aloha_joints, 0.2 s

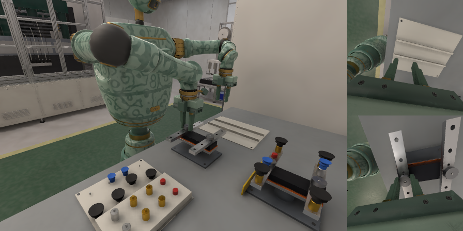R joints 99 17 -108 110 -118 86 -25, 379 -28 98, 0 0 -100, 100 4 0, 27. L joints 106 65 -107 129 118 -98 4, 367 271 151, 0 0 -100, 100 1 0, 37. Torso joints 365. Base. Camera 754 -508 393, -63 67 -38, 72 69 2
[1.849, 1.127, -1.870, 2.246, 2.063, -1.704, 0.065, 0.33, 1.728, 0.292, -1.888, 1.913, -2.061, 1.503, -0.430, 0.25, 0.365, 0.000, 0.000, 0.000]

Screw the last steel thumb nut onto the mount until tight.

[1.849, 1.127, -1.871, 2.246, 2.063, -1.705, 0.065, 0.33, 1.667, 0.312, -1.820, 1.909, -2.126, 1.584, 0.013, 0.16, 0.365, 0.000, 0.000, 0.000]
